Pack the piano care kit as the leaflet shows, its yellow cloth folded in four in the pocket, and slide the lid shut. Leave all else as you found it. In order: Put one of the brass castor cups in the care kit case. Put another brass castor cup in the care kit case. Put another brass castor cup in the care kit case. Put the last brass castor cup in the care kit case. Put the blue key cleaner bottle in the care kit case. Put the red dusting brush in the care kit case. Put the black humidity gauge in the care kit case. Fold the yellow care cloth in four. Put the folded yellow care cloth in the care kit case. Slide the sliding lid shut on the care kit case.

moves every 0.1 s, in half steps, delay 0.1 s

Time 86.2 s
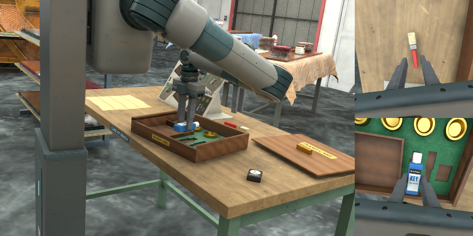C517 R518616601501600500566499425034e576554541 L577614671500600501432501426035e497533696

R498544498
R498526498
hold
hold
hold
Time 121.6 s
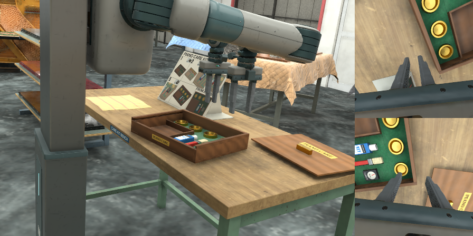C517 R570600615500600499590500543064e590523533 L546604664499600499410499457023e477521710

hold
B499504501
B496510502
R498498500 B493517502
B490524503
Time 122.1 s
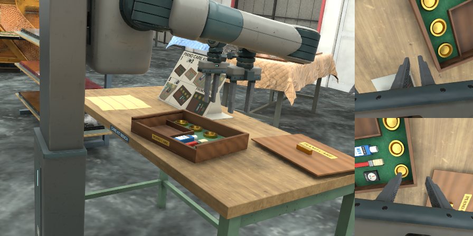C517 R568600617500600500590500543064e588524534 L544604666499600500410499457023e475521712

B487532505
B484538506
B482544507
B481549508
B479553508
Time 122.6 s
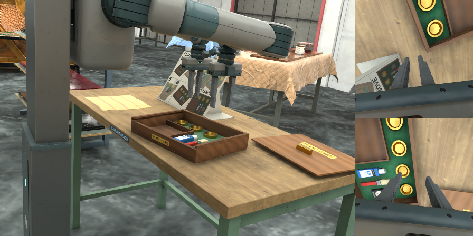C517 R551600634500600500589500545064e574524550 L525604682499600500411499455023e457521725

B476557509
B475561509
B474564510
B473566510
B472567511
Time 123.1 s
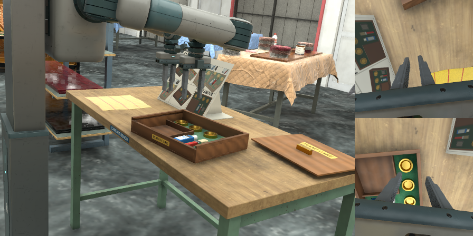C517 R525600658500600500588500548064e549524577 L498604706499600499412499452023e426521748

B473567511
B473566510
B473565510
B474563510
B476560510
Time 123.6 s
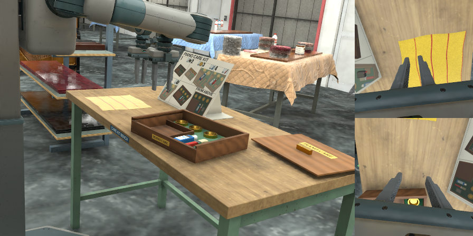C517 R488600689500600499586500551064e519524607 L460604736499600499414499448023e390521773

B477556509
B479552508
B481547507
B483542506
B485536506
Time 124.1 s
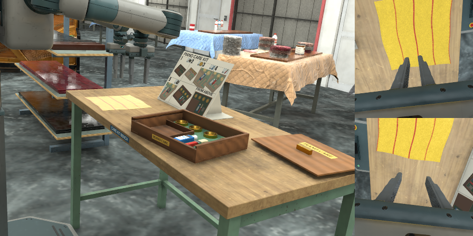C517 R461600711500600499584500554064e494524630 L431604757500600499416499446023e359521792

B488530505
B491523504
B494515502
B497508501
hold
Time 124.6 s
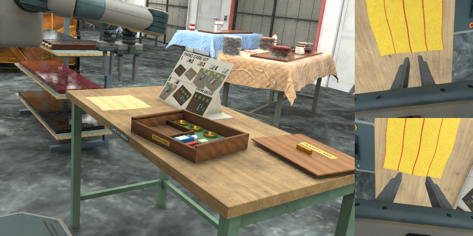C517 R449600721501600499583500555064e481524641 L418604766500600499417499445023e344521802

hold
hold
hold
hold
R498510498500500500497 L502508496500500500522
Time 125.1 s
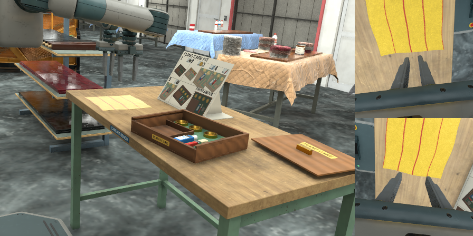C517 R449600721500600500583500555064e480524642 L418604766499600499417499445023e343521802

R500524496500502500500 L509520493500502500500
R501544494500502500497 L513536487
R501554494500504500500 L515548485502504500500
R499566494502504500497 L518556484502504498500
R499572494502504500500 L520558484502504498500
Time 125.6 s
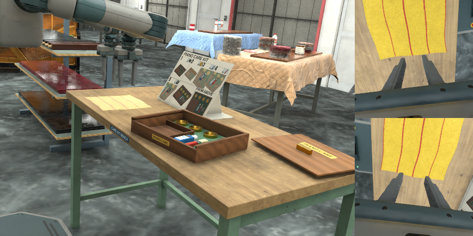C517 R449608720500600499584500554055e479528642 L420611765499600500416499446045e345524801

R499574494502504500497 L517560486502504498500
R500576496 L517560486500504498500
R500572496500502500497 L513562491
R500566498 L507560495
R500554498500502498497e487528505 L502550496
